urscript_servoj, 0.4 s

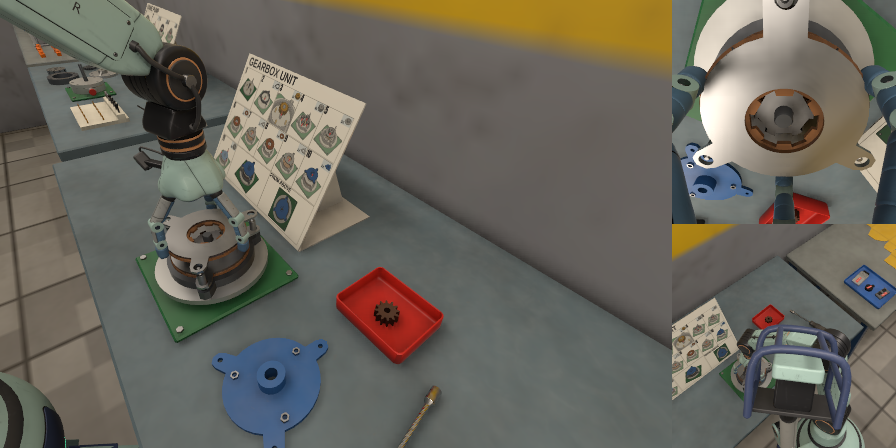R joints -33 3 121 -8 47 19, 300 201 90, 0 0 -100, 94 34 0, 124, tips 0 -71 148, 62 35 148, -59 34 148. Torso joints 198. Base. Camera 350 -281 465, 28 73 -62, 94 -33 3
servoj([-0.5846, 0.0564, 2.1125, -0.1410, 0.8280, 0.3264])
rq_move(32)
set_thumb([0.000, -0.071, 0.148])
set_index([0.062, 0.035, 0.148])
set_middle([-0.059, 0.034, 0.148])
set_torso([0.198])
set_base([0.000, 0.000, 0.0000])

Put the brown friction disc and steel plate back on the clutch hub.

servoj([-0.5817, 0.0621, 2.1221, -0.1419, 0.8111, 0.3251])
rq_move(59)
set_thumb([0.000, -0.053, 0.150])
set_index([0.037, 0.018, 0.150])
set_middle([-0.037, 0.021, 0.149])
